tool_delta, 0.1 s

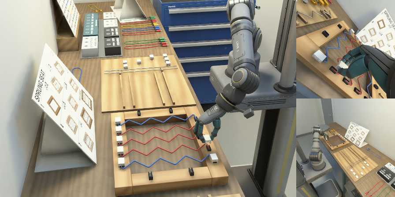R 171 666 875, 0 100 1, -99 0 -13, 14, tips 12 25 104, 20 51 105, 5 52 105. Base. Camera 743, -1 51 86, 100 2 0

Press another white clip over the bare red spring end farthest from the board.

R507495507500500500486t501517495i499491497m499492496
